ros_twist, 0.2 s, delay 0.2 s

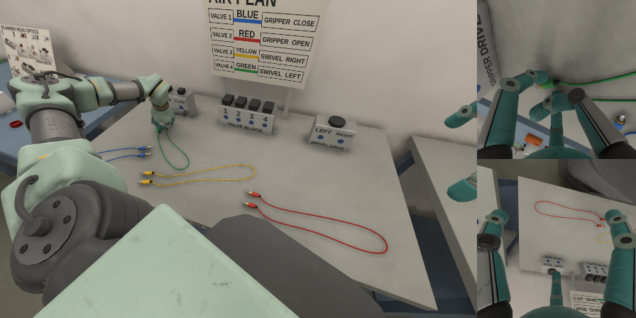R 363 -121 385, 0 0 -100, 0 100 0, 142, tips 0 -82 147, 71 41 147, -71 41 147. L 403 690 18, 11 33 -94, -30 -89 -34, 34, tips 0 -28 103, 20 -12 147, -20 -12 147. Base. Head 36 49. Camera 87 49 536, 52 39 -76, 59 -80 0

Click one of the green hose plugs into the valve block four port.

right_twist: {linear: {x: 0.000, y: 0.000, z: 0.000}, angular: {x: 0.00, y: 0.00, z: 0.00}}
right_gripper: {position: 0.142}
right_thumb: {thumb_x: 0.000, thumb_y: 0.000, thumb_z: 0.000}
right_index: {index_x: 0.000, index_y: 0.000, index_z: 0.000}
right_middle: {middle_x: 0.000, middle_y: 0.000, middle_z: 0.000}
left_twist: {linear: {x: 0.000, y: 0.000, z: 0.000}, angular: {x: 0.00, y: 0.00, z: 0.00}}
left_gripper: {position: 0.033}
left_thumb: {thumb_x: 0.000, thumb_y: 0.000, thumb_z: 0.000}
left_index: {index_x: 0.000, index_y: 0.000, index_z: 0.000}
left_middle: {middle_x: 0.000, middle_y: 0.000, middle_z: 0.000}
cmd_vel: {linear: {x: 0.000, y: 0.000}, angular: {z: 0.00}}
head: {pan: 0.00, tilt: 0.00}
